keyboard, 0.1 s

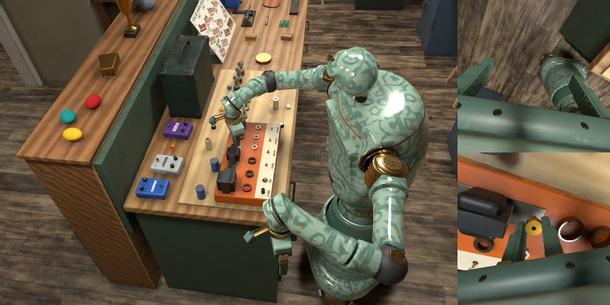R -67 1174 1157, 0 100 0, -34 0 94, 22. L 60 1036 564, 0 100 0, -10 0 100, 110. Base. Camera 2079, -6 73 68, 100 8 0

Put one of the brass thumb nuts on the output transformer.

R> f2 x10
